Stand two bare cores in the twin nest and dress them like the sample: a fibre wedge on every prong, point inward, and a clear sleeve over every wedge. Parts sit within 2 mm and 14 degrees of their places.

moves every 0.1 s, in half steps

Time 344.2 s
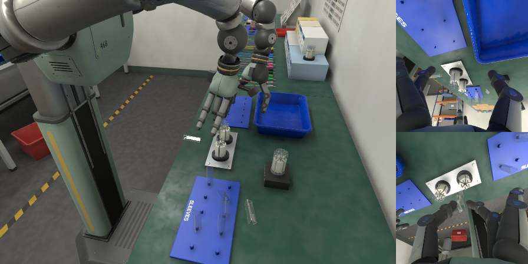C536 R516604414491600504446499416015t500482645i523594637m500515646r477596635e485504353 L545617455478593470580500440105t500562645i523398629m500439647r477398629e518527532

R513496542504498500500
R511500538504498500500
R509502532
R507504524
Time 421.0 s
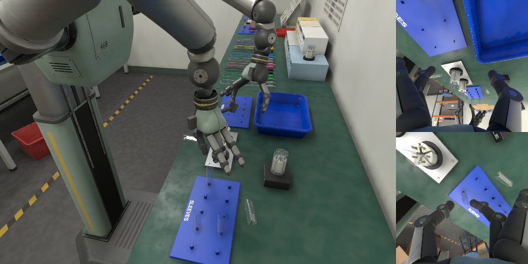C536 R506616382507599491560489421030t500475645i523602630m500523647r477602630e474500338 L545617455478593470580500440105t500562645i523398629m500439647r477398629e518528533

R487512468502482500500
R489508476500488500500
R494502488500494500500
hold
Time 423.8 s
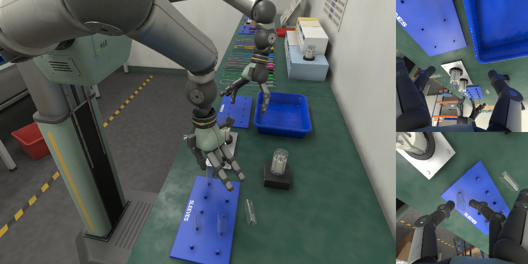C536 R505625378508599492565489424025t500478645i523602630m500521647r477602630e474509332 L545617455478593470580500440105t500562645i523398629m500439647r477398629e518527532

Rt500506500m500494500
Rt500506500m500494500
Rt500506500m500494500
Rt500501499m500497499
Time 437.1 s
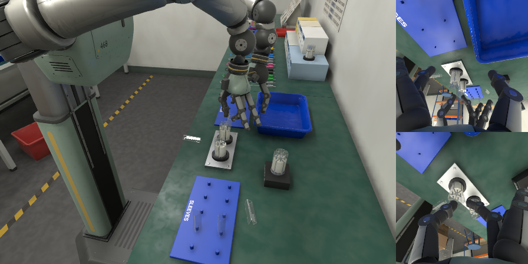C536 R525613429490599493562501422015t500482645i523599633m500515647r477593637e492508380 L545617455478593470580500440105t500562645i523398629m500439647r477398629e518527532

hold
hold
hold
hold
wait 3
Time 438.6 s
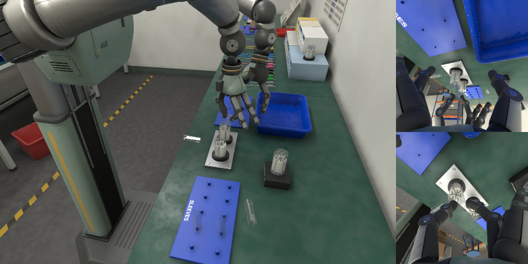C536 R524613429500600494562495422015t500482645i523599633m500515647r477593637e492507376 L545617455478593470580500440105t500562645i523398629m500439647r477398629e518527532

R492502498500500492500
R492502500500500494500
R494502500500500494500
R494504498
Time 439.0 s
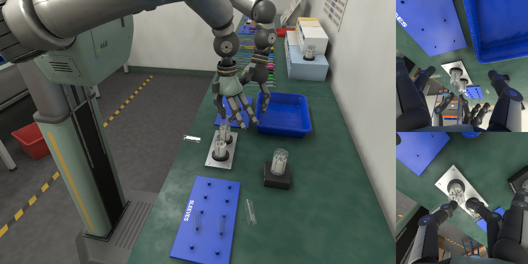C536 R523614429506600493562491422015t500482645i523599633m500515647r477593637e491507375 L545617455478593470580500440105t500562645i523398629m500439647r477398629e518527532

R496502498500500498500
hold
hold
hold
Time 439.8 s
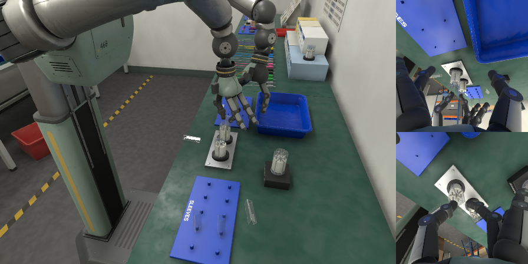C536 R523615429507600493562490422015t500482645i523599633m500515647r477593637e491507375 L545617455478593470580500440105t500562645i523398629m500439647r477398629e518527532

hold
hold
hold
hold
hold
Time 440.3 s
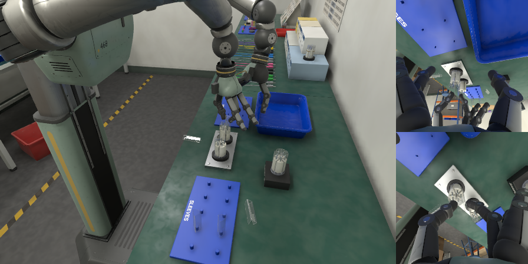C536 R523615429507600493562490422015t500482645i523599633m500515647r477593637e491507375 L545617455478593470580500440105t500562645i523398629m500439647r477398629e518527532

hold
hold
hold
hold
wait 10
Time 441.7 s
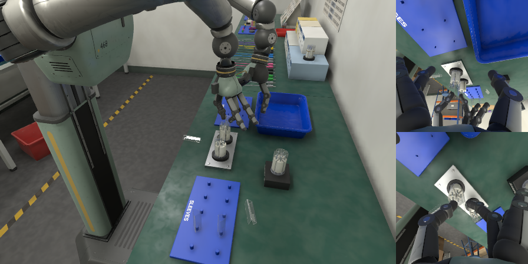C536 R523615429506600493562490422015t500482645i523599633m500515647r477593637e491507375 L545617455478593470580500440105t500562645i523398629m500439647r477398629e518527532

R498502500
R498506500
R498508498502500498500
R498506498
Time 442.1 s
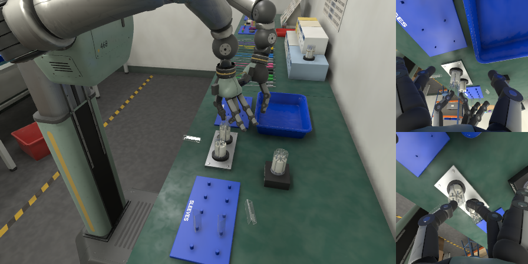C536 R523616429507600493562491422015t500482645i523599633m500515647r477593637e492508375 L545617455478593470580500440105t500562645i523398629m500439647r477398629e518527532

hold
hold
hold
hold
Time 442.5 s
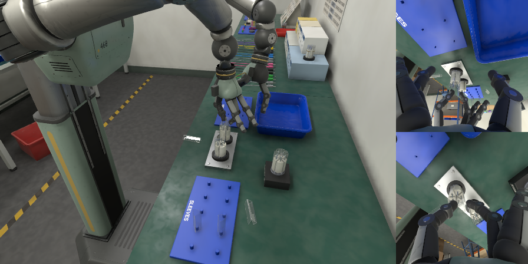C536 R523616429507600494562491422015t500482645i523599633m500515647r477593637e492508375 L545617455478593470580500440105t500562645i523398629m500439647r477398629e518527532

hold
hold
Rt500502499m500498500r500503498
Rt500501500m500499500r500501499
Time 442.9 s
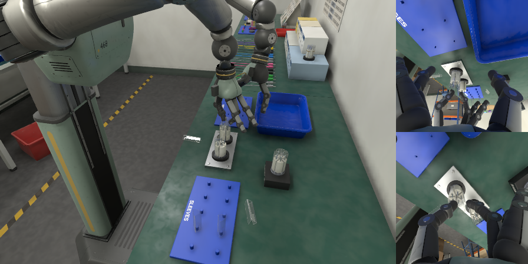C536 R523616429507600494562491422015t500482645i523599633m500515647r477593637e492508375 L545617455478593470580500440105t500562645i523398629m500439647r477398629e518527532

Rt500499500m500501500r500501500
hold
Rt500498500r500499501
Rt500498500m500501500r500499501
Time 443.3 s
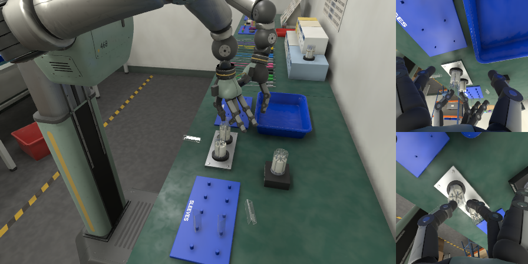C536 R523616429507600494562491422017t500482645i523599633m500516647r477594636e492508375 L545617455478593470580500440105t500562645i523398629m500439647r477398629e518527532

Rt500496500m500504500
Ri500501499r500502499
Ri500502498r500505496
Ri500503497r500506495
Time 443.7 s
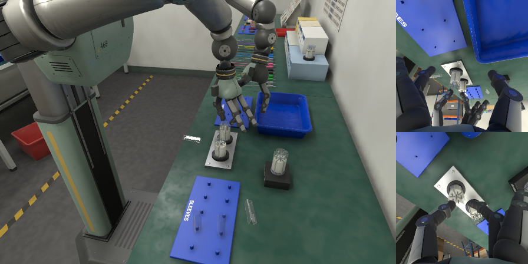C536 R523616429507600494562491422024t500478645i523598633m500520647r477595636e492508375 L545617455478593470580500440105t500562645i523398629m500439647r477398629e518527532

Rr500507494
hold
Rr500504497
Ri500503498
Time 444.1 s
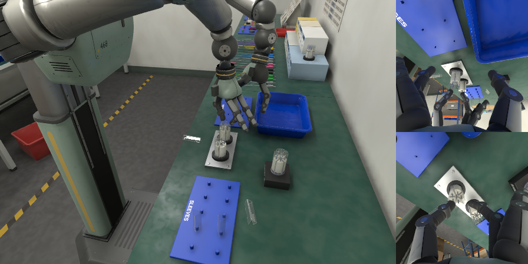C536 R523616429507600494562491422025t500477645i523598633m500520647r477601630e492508375 L545617455478593470580500440105t500562645i523398629m500439647r477398629e518527532

hold
Ri500504496
R496494498r500502498
R496490498r500502498
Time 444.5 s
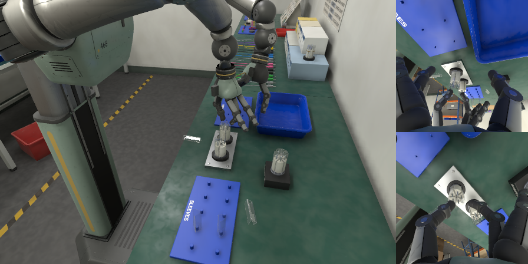C536 R523616429507600494562491422025t500477645i523601630m500520647r477601631e492508375 L545617455478593470580500440105t500562645i523398629m500439647r477398629e518527532

R498484498
R498480500
R498476500
R496478498
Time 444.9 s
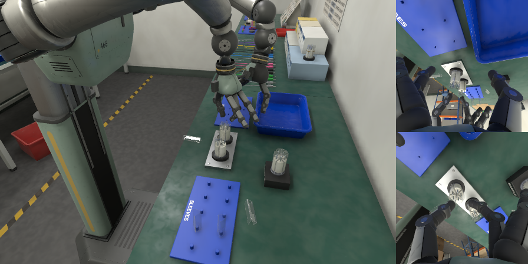C536 R523612429507600494562491422025t500477645i523603629m500520647r477601631e491505374 L545617455478593470580500440105t500562645i523398629m500439647r477398629e518527532

hold
hold
hold
hold
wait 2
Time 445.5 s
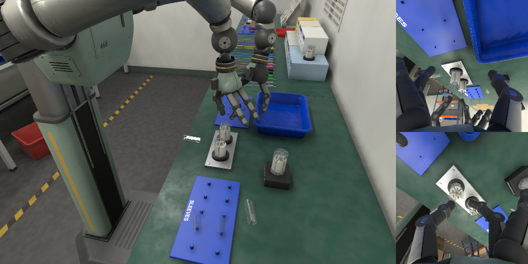C536 R522611429507600494562491422025t500477645i523603629m500520647r477601631e490505374 L545617455478593470580500440105t500562645i523398629m500439647r477398629e518527532

L498498500 B500499500
L498498504 B500498500
L500498506 B500496500
L500498508 B500495500
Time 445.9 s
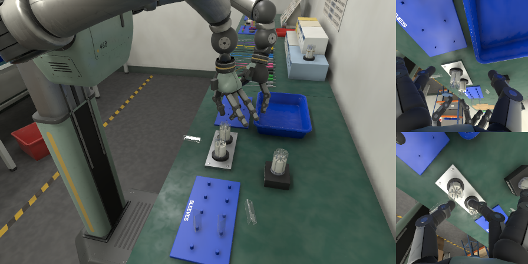C536 R522611428507600494562491422025t500477645i523603629m500520647r477601631e490505373 L545617455478593470580500440105t500562645i523398629m500439647r477398629e517527532

L500498510 B500494500
L500498514 B500492500
L503498518 B500491500
L503498518 B500490500
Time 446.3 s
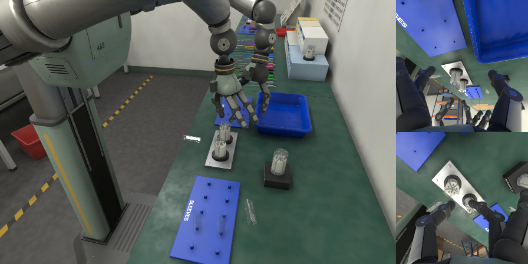C536 R521611424507600494562491422025t500477645i523603629m500520647r477601631e489505370 L545617455478593470580500440105t500562645i523398629m500439647r477398629e516527531

L503498518 B500489500
L503498522 B500488500
L503498522 B500488500
L505498526 B500486500
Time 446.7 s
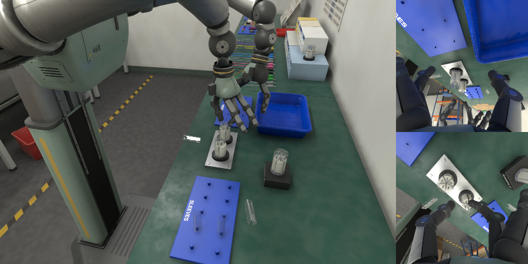C536 R520611419507600494562491422025t500477645i523603629m500520647r477601631e488505365 L545618455478593470580500440105t500562645i523398629m500439647r477398629e513527529

L505498528 B500485500
L505496526 B500485500
L505498528 B500485500
L505498530 B500484500
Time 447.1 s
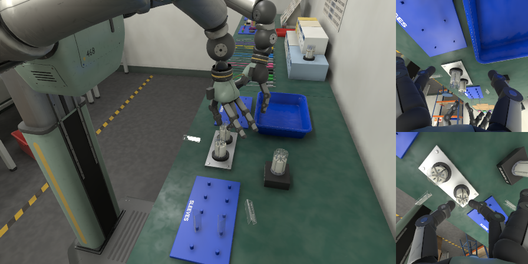C536 R518611413507600494562491422025t500477645i523603629m500520647r477601631e487505359 L545617455478593470580500440105t500562645i523398629m500439647r477398629e510527525

L505498530 B500484500
L505498532 B500483500
L505498532 B500483500
L505498530e494492508 B500483500
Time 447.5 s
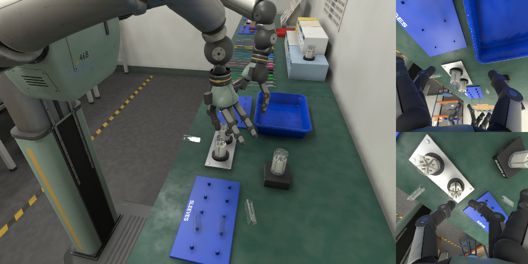C536 R517611405507600494562491422025t500477645i523603629m500520647r477601631e485505352 L545617455478593470580500440105t500562645i523398629m500439647r477398629e506527522

Re500498506 L505498530 B500483500
L507496530 B500483500
L507496530 B500484500
L505502532 B500484500
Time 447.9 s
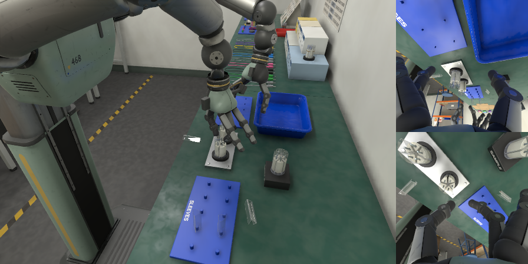C536 R515611398507600494562491422025t500477645i523603629m500520647r477601631e483504345 L545617455478593470580500440105t500562645i523398629m500439647r477398629e503524517

L505498528 B500485500
L505498526 B500486500
L503498526 B500486500
L503498524 B500487500
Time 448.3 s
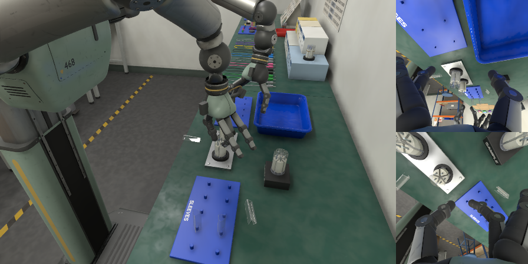C536 R513611392507600494562491422025t500477645i523603629m500520647r477601631e481504339 L545618455478593470580500440105t500562645i523398629m500439647r477398629e500524512

L503498522 B500488500
L503498520 B500489500
L503498518 B500490500
L503498516 B500491500
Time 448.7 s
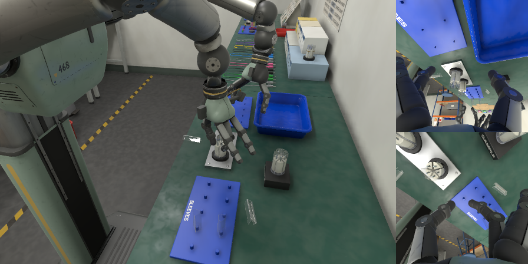C536 R512611388507600494562491422025t500477645i523603629m500520647r477601631e480504334 L545618455478593470580500440105t500562645i523398629m500439647r477398629e498524509

L500498514 B500492500
L500498510 B500494500
L500496506 B500495500
R498498500 L500496506 B500496500
